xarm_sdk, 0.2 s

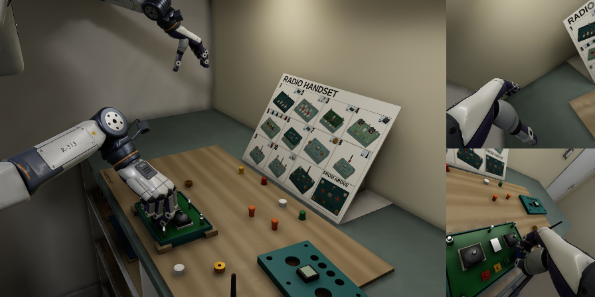R 299 -299 54, 0 0 -100, 50 -87 0, 4, tips 15 36 124, 24 59 125, 6 51 125, -10 43 56, -22 42 51. L 664 167 268, 0 0 -100, -100 1 0, 96, tips 15 12 123, 21 -106 124, 4 -106 125, -13 -106 122, -28 -104 102. Base. Camera 21 -934 509, 53 75 -39, 82 -58 0
right.set_servo_cartesian([299.2, -299.0, 53.7, -179.9, -0.2, 30.1])
right.set_gripper_position(32)
right.move_thumb(14.8, 36.4, 124.1)
right.move_index(23.9, 59.0, 125.1)
right.move_middle(5.8, 51.0, 124.9)
right.move_ring(-10.1, 42.9, 56.1)
right.move_little(-21.7, 42.0, 51.1)
left.set_servo_cartesian([664.1, 167.2, 268.4, -179.8, 0.1, -90.5])
left.set_gripper_position(850)
left.move_thumb(15.0, 12.1, 123.1)
left.move_index(21.1, -105.7, 124.2)
left.move_middle(4.0, -106.2, 125.3)
left.move_ring(-12.6, -105.9, 121.6)
left.move_little(-28.2, -104.4, 102.2)
base.move(0.0, 0.0, 0.0)

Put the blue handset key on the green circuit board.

right.set_servo_cartesian([299.2, -299.0, 53.9, -179.9, -0.2, 30.0])
right.set_gripper_position(69)
right.move_thumb(14.8, 33.4, 124.1)
right.move_index(23.9, 62.0, 125.1)
right.move_middle(5.8, 54.5, 124.9)
right.move_ring(-10.3, 43.2, 56.0)
right.move_little(-20.9, 41.4, 51.4)
left.set_servo_cartesian([664.3, 167.1, 268.4, -179.8, 0.1, -90.5])
left.move_thumb(15.0, 12.0, 123.1)
base.move(0.0, 0.1, 0.0)
